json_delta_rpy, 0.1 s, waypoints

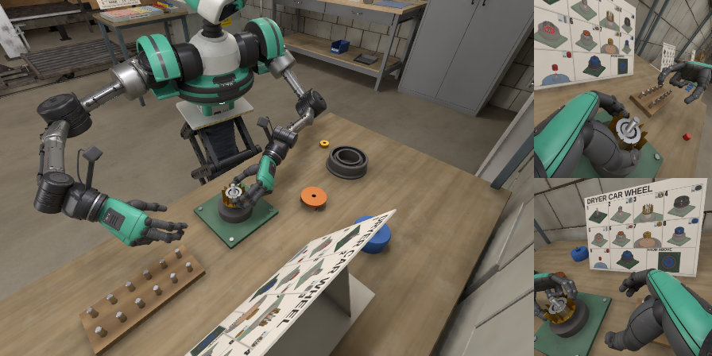R 542 -369 989, -14 73 -67, 98 18 0, 68, tips 15 5 124, 24 88 125, 6 88 125, -10 40 66, -21 39 60. L 509 -185 942, -25 -83 -50, -96 29 0, 54, tips 16 -12 124, 24 -79 125, 7 -83 125, -10 -43 56, -22 -42 51. Base. Camera 985 -397 1471, -61 41 -68, 55 83 0

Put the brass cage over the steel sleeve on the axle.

{"right": {"position": {"x": -0.7, "y": -0.3, "z": 1.3}, "rotation": {"roll": -0.5, "pitch": 0.2, "yaw": -0.6}, "grip": 0.72, "thumb": {"thumb_x": 0.1, "thumb_y": -0.4, "thumb_z": 0.0}, "index": {"index_x": 0.0, "index_y": 0.2, "index_z": 0.0}, "middle": {"middle_x": 0.0, "middle_y": 0.7, "middle_z": -0.1}, "ring": {"ring_x": -0.1, "ring_y": 0.1, "ring_z": -0.4}, "little": {"little_x": -0.5, "little_y": -0.2, "little_z": -0.6}}, "left": {"position": {"x": 0.2, "y": -0.1, "z": -16.4}, "grip": 0.41, "thumb": {"thumb_x": 0.8, "thumb_y": -11.4, "thumb_z": -1.0}, "index": {"index_x": -0.2, "index_y": 4.3, "index_z": -0.6}, "middle": {"middle_x": -0.6, "middle_y": 8.3, "middle_z": -1.7}, "ring": {"ring_x": -0.2, "ring_y": -0.3, "ring_z": -0.1}, "little": {"little_x": 0.4, "little_y": 0.0, "little_z": -0.1}}, "base": {"forward": -0.2, "left": 0.2, "turn_left": 0.1}}
